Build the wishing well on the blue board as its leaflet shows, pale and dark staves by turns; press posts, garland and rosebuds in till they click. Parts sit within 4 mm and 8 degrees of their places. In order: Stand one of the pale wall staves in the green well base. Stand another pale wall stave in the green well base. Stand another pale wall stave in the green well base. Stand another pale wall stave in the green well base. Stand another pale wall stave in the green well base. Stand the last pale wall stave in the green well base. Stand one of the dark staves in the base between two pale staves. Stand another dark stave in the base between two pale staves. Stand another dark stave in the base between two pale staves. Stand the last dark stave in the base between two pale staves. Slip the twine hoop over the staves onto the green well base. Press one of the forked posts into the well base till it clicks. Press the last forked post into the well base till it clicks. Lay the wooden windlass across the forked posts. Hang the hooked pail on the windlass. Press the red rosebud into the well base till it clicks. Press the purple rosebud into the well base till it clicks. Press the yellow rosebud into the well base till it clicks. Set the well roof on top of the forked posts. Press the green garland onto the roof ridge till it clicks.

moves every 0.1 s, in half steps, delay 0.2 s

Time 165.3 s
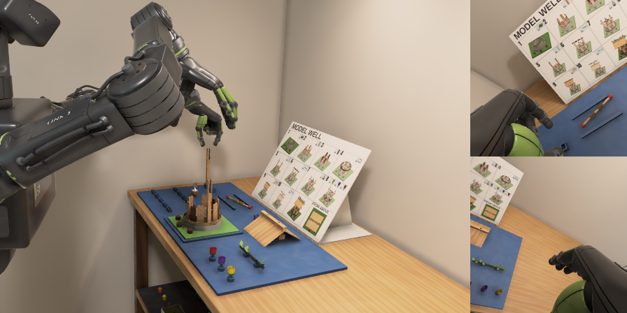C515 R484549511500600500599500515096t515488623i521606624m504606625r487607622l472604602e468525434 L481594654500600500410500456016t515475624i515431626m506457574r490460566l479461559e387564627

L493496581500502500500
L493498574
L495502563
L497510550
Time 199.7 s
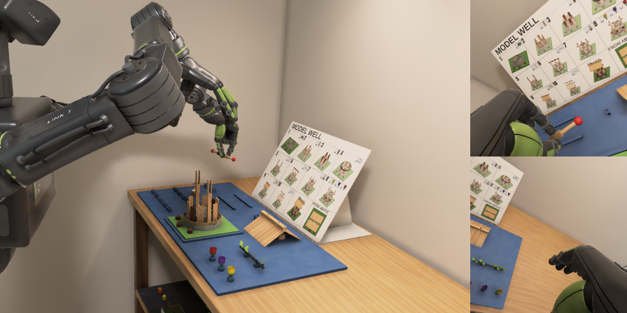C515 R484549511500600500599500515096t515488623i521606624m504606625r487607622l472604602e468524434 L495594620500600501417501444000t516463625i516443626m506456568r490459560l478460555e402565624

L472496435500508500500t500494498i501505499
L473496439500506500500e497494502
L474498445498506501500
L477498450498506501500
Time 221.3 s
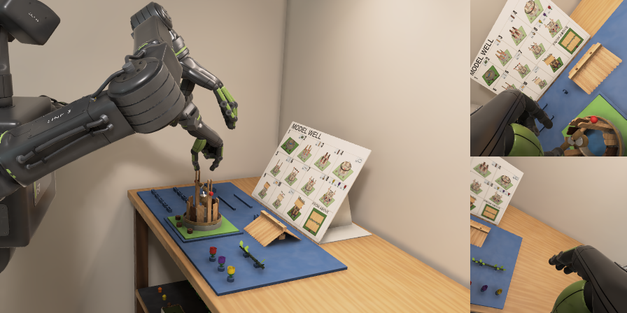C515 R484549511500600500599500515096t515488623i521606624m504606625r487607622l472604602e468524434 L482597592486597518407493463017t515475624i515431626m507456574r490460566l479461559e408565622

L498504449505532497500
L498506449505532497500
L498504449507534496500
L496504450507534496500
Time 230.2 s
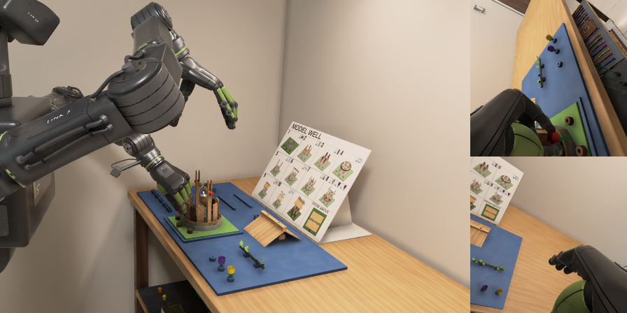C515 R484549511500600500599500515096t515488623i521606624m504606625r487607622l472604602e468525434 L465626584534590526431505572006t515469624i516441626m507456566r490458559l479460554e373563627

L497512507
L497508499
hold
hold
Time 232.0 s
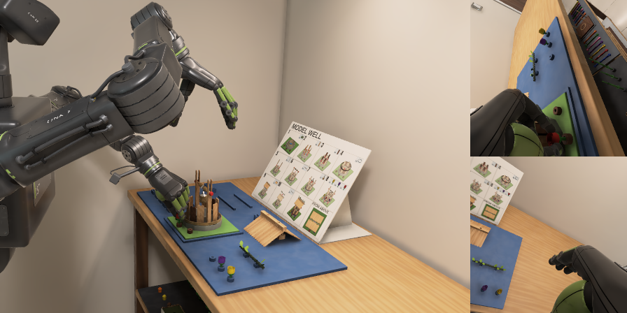C515 R484549511500600500599500515096t515488623i521606624m504606625r487607622l472604602e468525434 L464632587534590526431505572006t515469624i516441626m507456566r490458559l479460554e371562627

hold
hold
L499500498t501492498i500507498
Lt501487496i501512496
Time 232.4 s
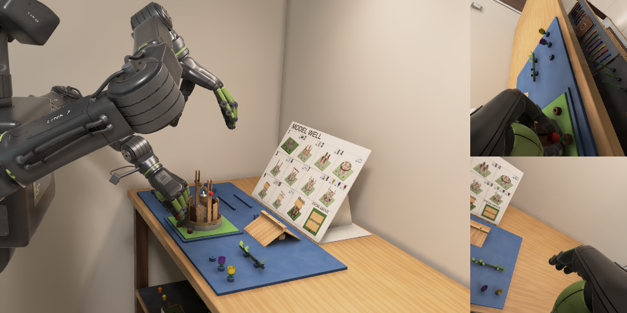C515 R484549511500600500599500515096t515488623i521606624m504606625r487607622l472604602e468525434 L464632587534590526431505572006t515469624i516441626m507456566r490458559l479460554e371562627

L500502500t502483494i502516494m500500499r500499499l500499499
L500504500t502483494m500500498r500499498l500499498
L501504497i503517494m500499497
L501502497r499499498
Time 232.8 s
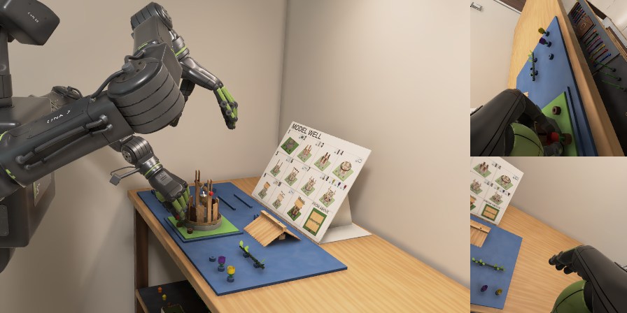C515 R484549511500600500599500515096t515488623i521606624m504606625r487607622l472604602e468525434 L464633587534590526431505572004t516468624i516441626m507456566r490458558l479459553e371562627

L499504498
L499506498
hold
L500506500
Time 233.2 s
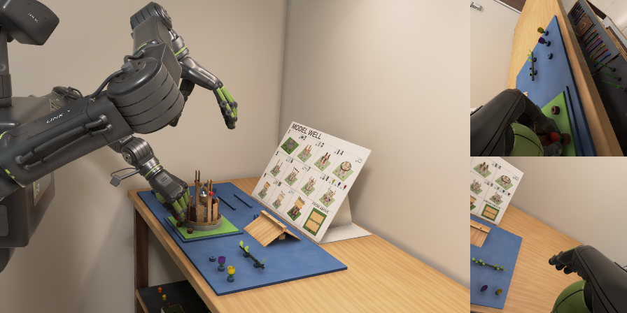C515 R484549511500600500599500515096t515488623i521606624m504606625r487607622l472604602e468525434 L464634587534590526431505572005t516468624i516442626m507455563r490457556l478459552e372563627

hold
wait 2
L499502498
L499500498
L501498497
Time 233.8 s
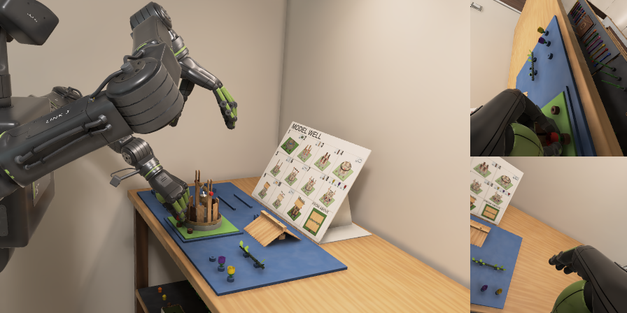C515 R484549511500600500599500515096t515488623i521606624m504606625r487607622l472604602e468525434 L464634587534590526431505572005t515468624i516442626m507455563r490457556l478459552e372563627

L499496498
L499496498
hold
L501496497
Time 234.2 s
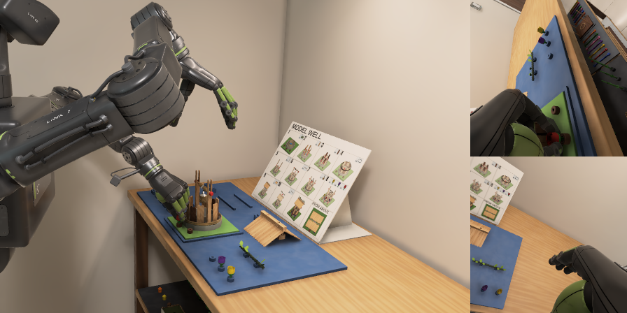C515 R484549511500600500599500515096t515488623i521606624m504606625r487607622l472604602e468525434 L464634587534590526431505572005t516468624i516442626m507455563r490457556l478459552e372563627

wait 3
L499498498t500487497i502513496
L499500498t500496499i501504499
Lt500501500i500499500
Lt500503500i499497500
Lt500505500i499495500
Lt499508500i499489499m500502503r500502503l500501502
Lt499505500i499492499m500501503r500501503l500502506
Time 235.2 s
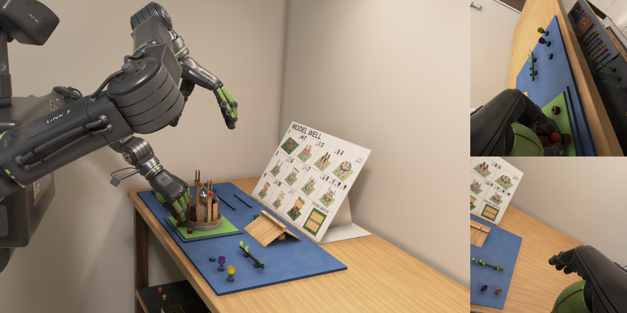C515 R484549511500600500599500515096t515488623i521606624m504606625r487607622l472604602e468525434 L464634587534590526431505572008t516471624i516440626m507455563r490457556l478459552e372563627

Lt500501500i500495500m500501507r500502506
Lt500498500m500501507r500500504l500500502
Lm500500503r500500504l501500502
Li500501500m499500502r500500502
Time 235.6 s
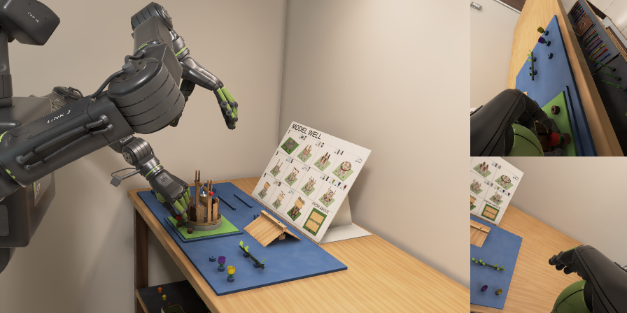C515 R484549511500600500599500515096t515488623i521606624m504606625r487607622l472604602e468525434 L464634587534590526431505572018t515477624i515431625m507456567r490459560l478461556e372563627

Lm499500502r500500502
Lr500500502l500500502
L499496498m500500502
L498490497m500499502r500501501
L497480495
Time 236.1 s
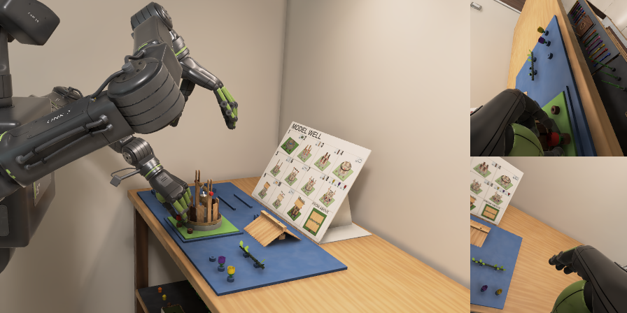C515 R484549511500600500599500515096t515488623i521606624m504606625r487607622l472604602e468525434 L464634587534590526431505572016t516475624i515431626m506457573r490459565l478461559e372563627

L497468492
L500460488
L508464468
L520472446
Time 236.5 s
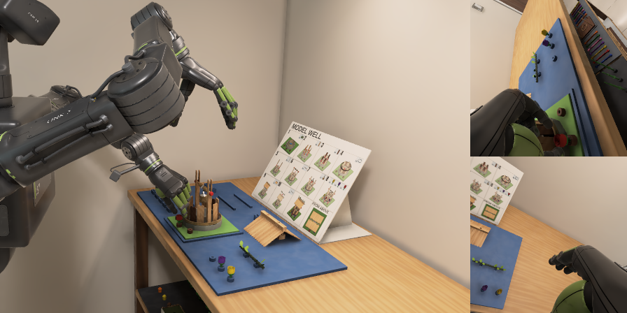C515 R484549511500600500599500515096t515488623i521606624m504606625r487607622l472604602e468525434 L464629586534590526431505572016t516475624i515431626m506456574r490460566l478461560e371562627

L528484432
L530494426
L532498424e582532495
L534496423500496500500e591532489
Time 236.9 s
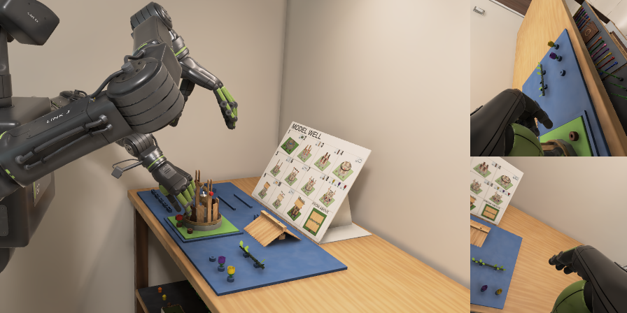C515 R484549511500600500599500515096t515488623i521606624m504606625r487607622l472604602e468525434 L469625575534590526431505572016t516475624i515431626m506456574r490460566l478461560e378565627

L536496427500490500500
L539498427500484500500
L544498429502480499500
L544500429502478499500
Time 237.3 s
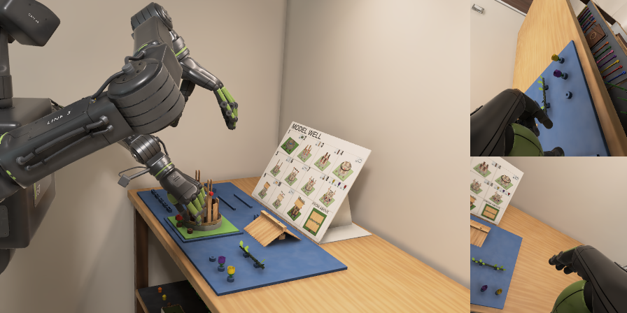C515 R484549511500600500599500515096t515488623i521606624m504606625r487607622l472604602e468525434 L476625561533591527429505570016t516475624i515431626m506456574r490460566l478461560e398573625

L544498429499476498500
L544496431499476498500
L541498435500478500500
L539500439502480499500
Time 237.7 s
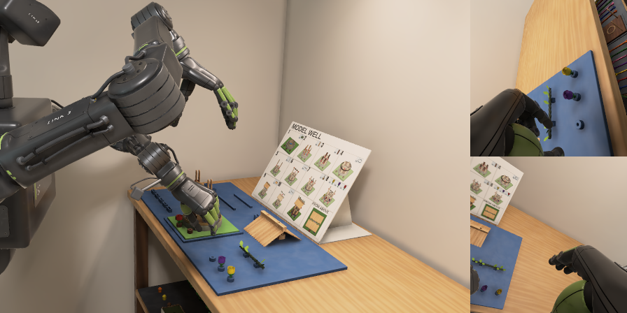C515 R484549511500600500599500515096t515488623i521606624m504606625r487607622l472604602e468525434 L487625544527591532417505555016t516475624i515431626m506456574r490460566l478461560e421582613

L534502445501482497500e560512435
L526506455499484498500
L518514472500490500500
L509522485
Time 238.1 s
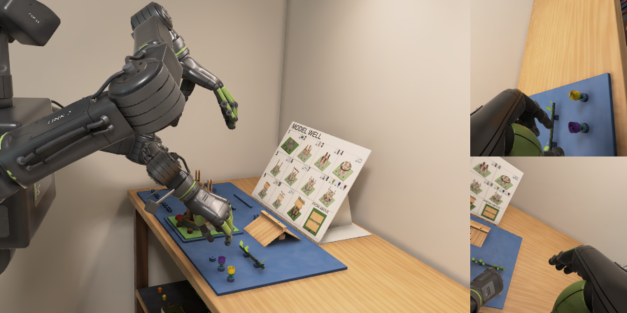C515 R484549511500600500599500515096t515488623i521606624m504606625r487607622l472604602e468524435 L495625531522591536409505542016t516475624i515431626m506456574r490460566l478461560e437587598

L503518493
L499512498
L497506499
L497502499500498500500
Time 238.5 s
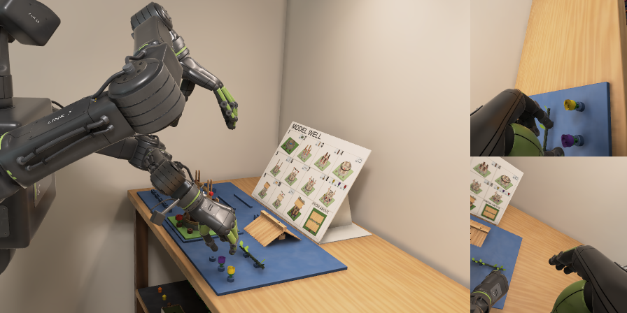C515 R484549511500600500599500515096t515488623i521606624m504606625r487607622l472604602e468524434 L497630528521591537408505539016t516475624i515431626m506456574r490460566l478461560e440589593

hold
hold
hold
hold
L498498501
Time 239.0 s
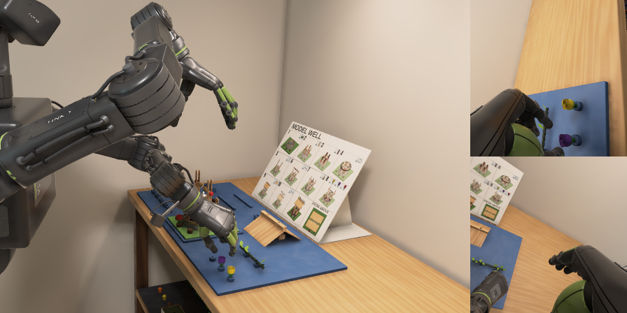C515 R484549511500600500599500515096t515488623i521606624m504606625r487607622l472604602e468524434 L497630528520591537408505539016t516475624i515431626m506456574r490460566l478461560e440590593

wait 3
L497500499
L497504499
L497508499
L497512499
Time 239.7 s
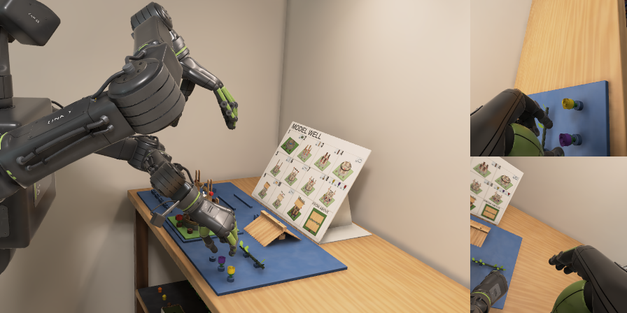C515 R484549511500600500599500515096t515488623i521606624m504606625r487607622l472604602e468524434 L497631529520591537408505539016t516475624i515431626m506456574r490460566l478461560e440590593

L497516499
L497516499
L497514499
L497510499
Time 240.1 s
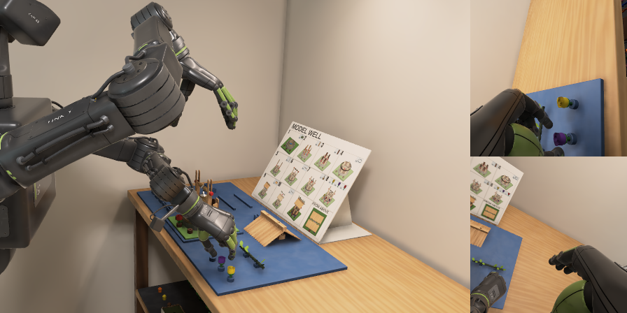C515 R484549511500600500599500515096t515488623i521606624m504606625r487607622l472604602e468524434 L497634529520591537408505539016t516475624i515431626m506456574r490460566l478461560e439592593

L499506498
L499504498
hold
hold
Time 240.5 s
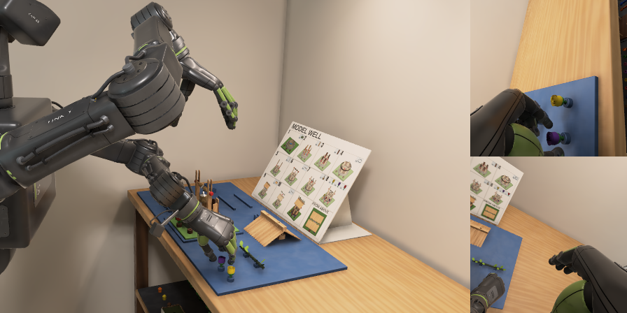C515 R484549511500600500599500515096t515488623i521606624m504606625r487607622l472604602e468524434 L497636529520591537408505538016t516475624i515431626m506456574r490460566l478461560e438593593

hold
L499496498
Lt500496500i500505500
L498496497
Lt500496500i500506500
L497496499t499497500i500506500
